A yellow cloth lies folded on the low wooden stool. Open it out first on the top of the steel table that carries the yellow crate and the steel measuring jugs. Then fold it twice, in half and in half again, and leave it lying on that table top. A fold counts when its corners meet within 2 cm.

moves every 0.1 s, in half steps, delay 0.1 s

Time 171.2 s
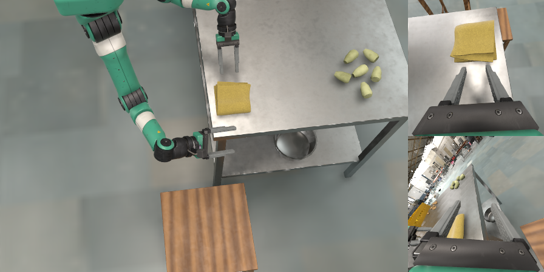C567 R529850398590533528496571429074e442838431 L528865472509580441401502488046e468819534

L506534500523500500500
L504530499517500500500
L501522496511500500500
L500512497
hold
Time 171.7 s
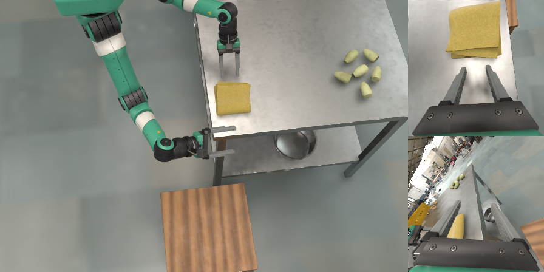C567 R529850398590533528496571429074e442838431 L528871472508588453401503488046e470814529

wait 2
L501500496
L503502492
L503500486
L501500482
L501500482
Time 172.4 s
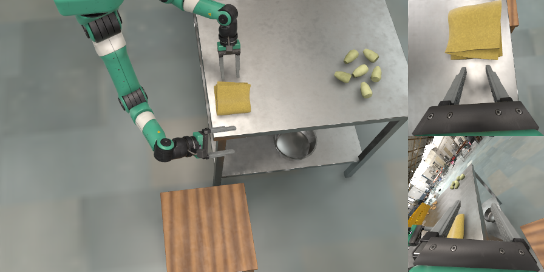C567 R529850398590533528496571429074e442838431 L529871471509588453401503488046e471812528

L503498480
L504492482500498503500
L503490483500498506500
L501488482497500508500
L501490482494500508500
